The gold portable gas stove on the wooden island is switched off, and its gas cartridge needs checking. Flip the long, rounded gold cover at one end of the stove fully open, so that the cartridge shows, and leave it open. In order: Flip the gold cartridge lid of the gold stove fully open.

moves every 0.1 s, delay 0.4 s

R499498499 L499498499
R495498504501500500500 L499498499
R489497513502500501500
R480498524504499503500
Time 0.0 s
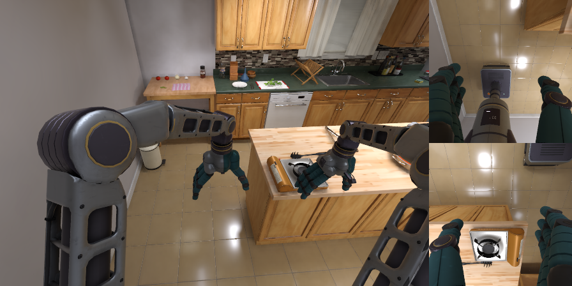C538 R636696410500600499400500491202t500381732i537616735m500616735r463616735e611566308 L504679396501600500600499509202t500620732i537383734m500383734r463383734e449549308

R475499534506499504500
R471501541507499504500
R469501545507499504500
R466502546508499505500
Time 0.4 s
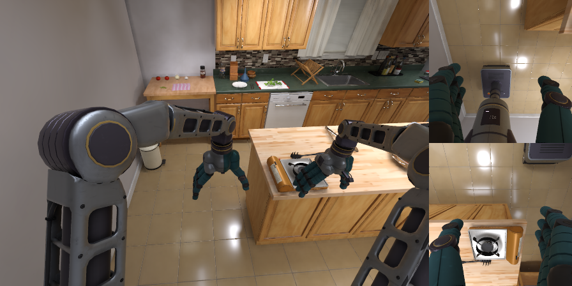C538 R633696415498600502400498491202t500381732i537616735m500616735r463616735e611568311 L504679396501600500600499508202t500620732i537383734m500383734r463383734e449549308

R466503546509499505500
R468504545509499504500
R468505546509499505500
R467506546509499505500
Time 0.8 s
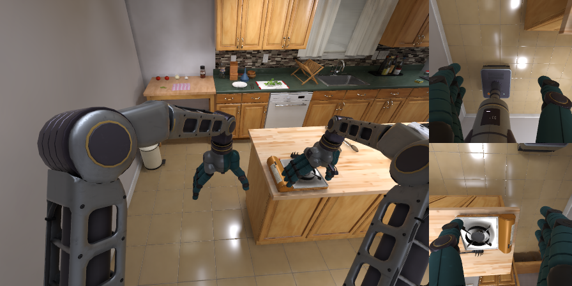C538 R620697433491599509401492489202t500381732i537616735m500616735r463616735e609575319 L505679396501600500600499508202t500620732i537383734m500383734r463383734e449549308

R468508545510500505500
R467509545510500505500
R468510544510499504500
R467511544510499504500
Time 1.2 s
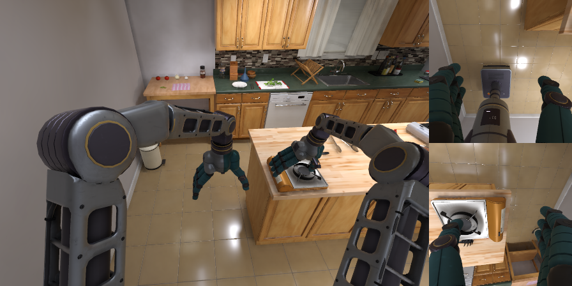C538 R608700452484597518402487487202t500381732i537616735m500616735r463616735e607584328 L505679396501600500600499509202t500620732i537383734m500383734r463383734e449549308

R468512545510499505500
R472514541509500505500
R476515536508500504500
R481513526507500503500
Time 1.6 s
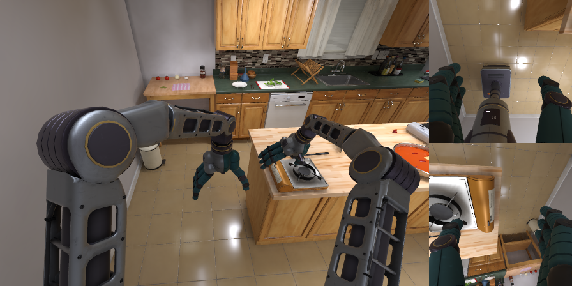C538 R594704470478593528403482484202t500381732i537616735m500616735r463616735e604594337 L505679396501600500600499509202t500620732i537383734m500383734r463383734e449549308

R487510516506500502500
R494505507
hold
hold
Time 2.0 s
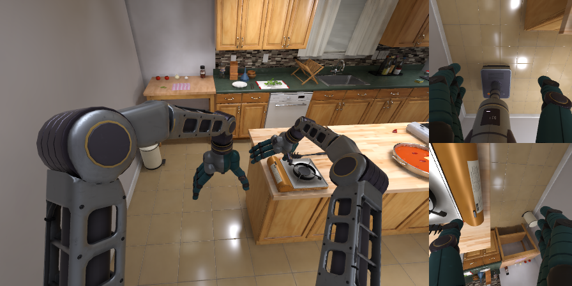C538 R584711485472590534405477481202t500381732i537616735m500616735r463616735e600608345 L505679395501600500600499509202t500620732i537383734m500383734r463383734e449549307

hold
R499497499
R499500499
R501509500
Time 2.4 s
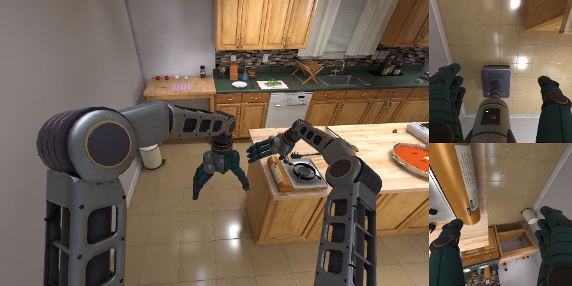C538 R583713487471588537405477481202t500381732i537616735m500616735r463616735e600609345 L505679395501600500600499509202t500620732i537383734m500383734r463383734e449549308

R501518500
R496520499
R489516498
R487511497
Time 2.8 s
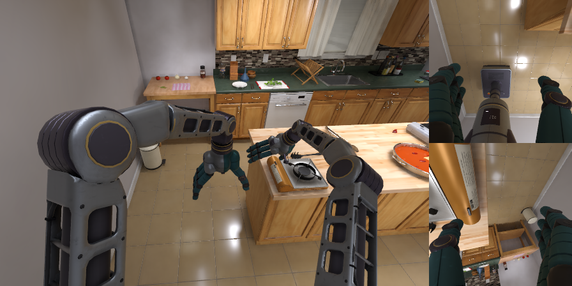C538 R583713487471588538405477481202t500381732i537616735m500616735r463616735e600609345 L505679396501600500600499508202t500620732i537383734m500383734r463383734e449549308

R488507497
R488504497
R488501498500500501500
R487498498t500506503
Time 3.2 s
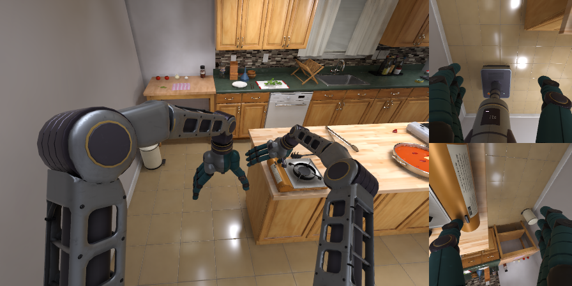C538 R581722488471588538405477481202t500380731i537616735m500616735r463616735e600613346 L505679395501600500600499508202t500620732i537383734m500383734r463383734e449549308

R485495497t500508504
R483494497t500509504
R481493497t500510504
R478494496t500511504
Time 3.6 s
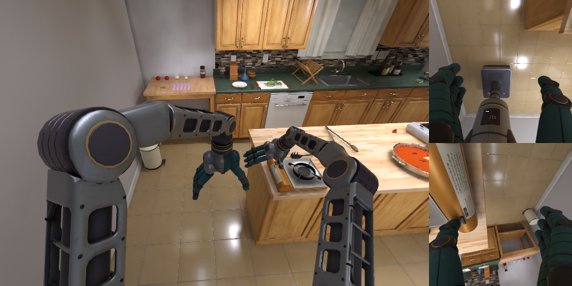C538 R577722488473588539404479481202t500375730i537616735m500616735r463616735e599610346 L505679396501600500600499509202t500620732i537383734m500383734r463383734e449549308

R476496496t500512505
R476499496t500510504
R476500497t500507503
R476503497t500506502
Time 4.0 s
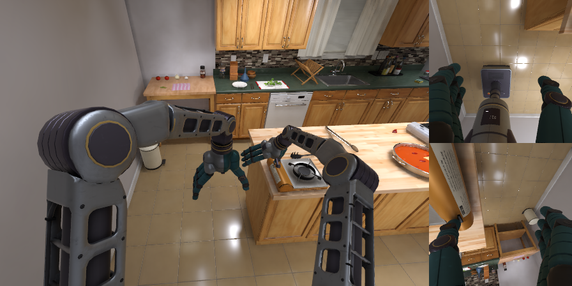C538 R572719487474588539404480481202t500378731i537616735m500616735r463616735e596606346 L505679396501600500600499509202t500620732i537383734m500383734r463383734e449549308

R478507497 L499499499
R480508497t500502500
R482508497t500499499
R486507498t500496499
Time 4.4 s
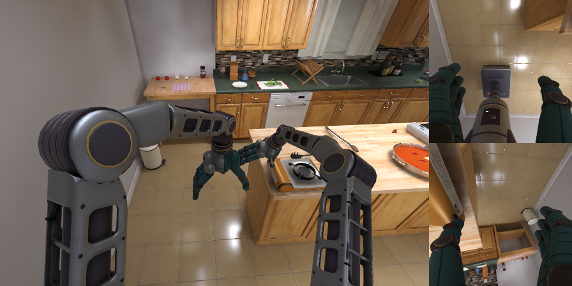C538 R564719487474588539404480481202t500385734i537616735m500616735r463616735e593603347 L505679396501600500600499508202t500620732i537383734m500383734r463383734e449549308

R487506498t500494498
R489505498t500494498
R490504498t500494498
R490498498t500494498
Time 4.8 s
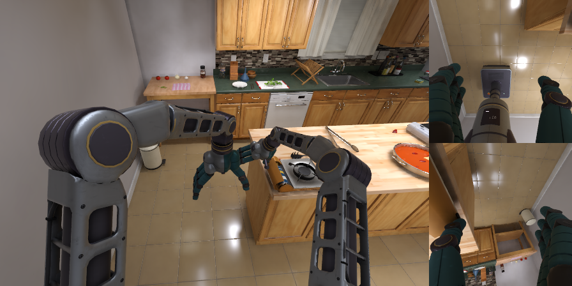C538 R556722486472588538404478481201t500387734i537616735m500616735r463616735e591604348 L505679396501600500600499508202t500620732i537383734m500383734r463383734e449549308

R489491498t500494498
R488478498t500497499
R490467497t500499499
R497456498t500501500
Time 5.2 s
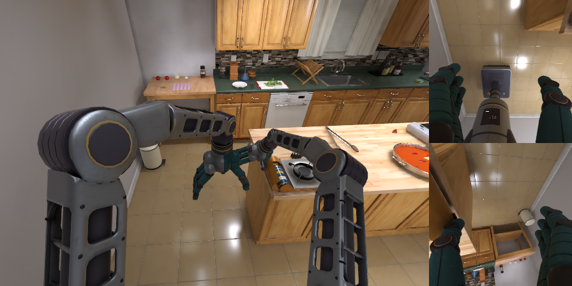C538 R552724485472588538404477481202t500382733i537616735m500616735r463616735e590605348 L505679395501600500600499508202t500620732i537383734m500383734r463383734e449549308

R506451498
R515447499
R521448499
R526452500
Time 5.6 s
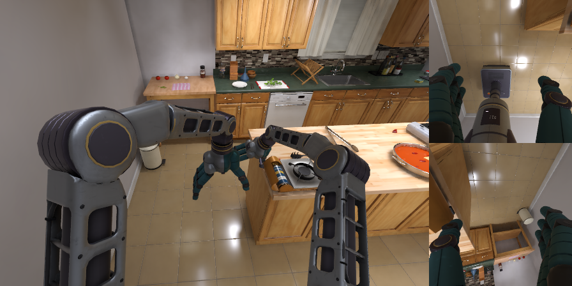C538 R549714485472588539404477481202t500380732i537616735m500616735r463616735e589598346 L505679395501600500600499509202t500620732i537383734m500383734r463383734e449549308

R526458500
R521469500
R514479500
R505490499
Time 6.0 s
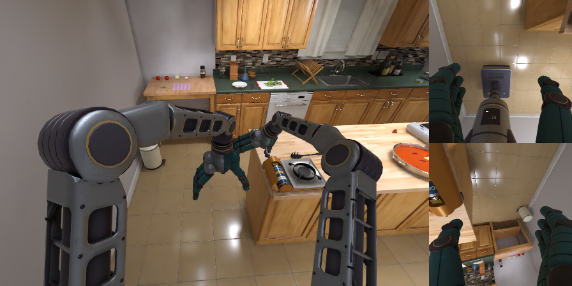C538 R556696485472588539404478481202t500380732i537616735m500616735r463616735e590592343 L505679395501600500600499509202t500620732i537383734m500383734r463383734e449549308

R501496499
hold
hold
hold
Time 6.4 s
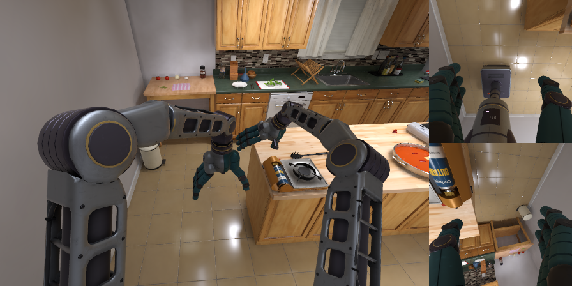C538 R564685486471588538405477481202t500380732i537616735m500616735r463616735e592590341 L505679396501600500600499508202t500620732i537383734m500383734r463383734e449549308

hold
R498497498
R498496497
R497495497
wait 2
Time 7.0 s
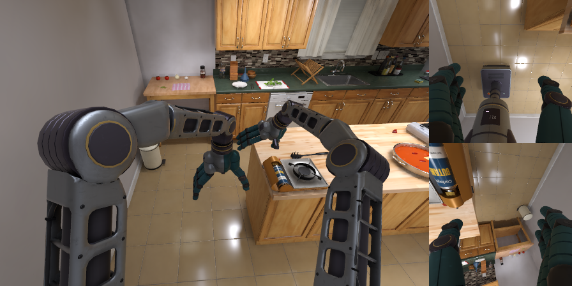C538 R564685486471588538405477481202t500380732i537616735m500616735r463616735e592590341 L505679395501600500600499508202t500620732i537383734m500383734r463383734e449549308

hold
hold
hold
R499498498
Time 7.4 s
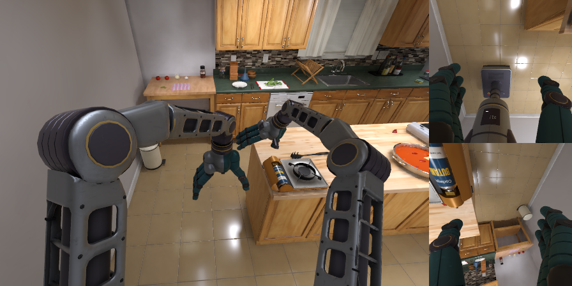C538 R563684485471588538405477481202t500380732i537616735m500616735r463616735e592590340 L505679396501600500600499509202t500620732i537383734m500383734r463383734e449549308

hold
hold
hold
hold
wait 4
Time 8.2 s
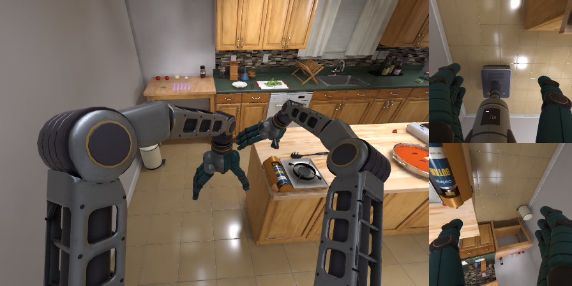C538 R563684485471588538405477481202t500380732i537616735m500616735r463616735e592590340 L505679395501600500600499508202t500620732i537383734m500383734r463383734e449549308

hold
hold
hold
hold
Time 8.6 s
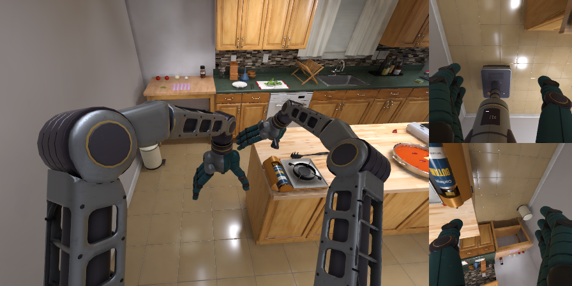C538 R563684485471588538405477481202t500380732i537616735m500616735r463616735e592590340 L505679395501600500600499509202t500620732i537383734m500383734r463383734e449549308

hold
hold
hold
hold
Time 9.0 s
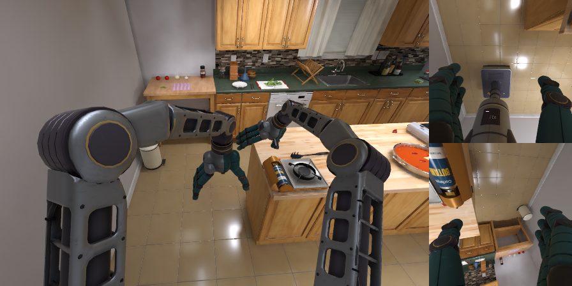C538 R563684485471588538405477481202t500380732i537616735m500616735r463616735e592590340 L505679395501600500600499509202t500620732i537383734m500383734r463383734e449549308

done
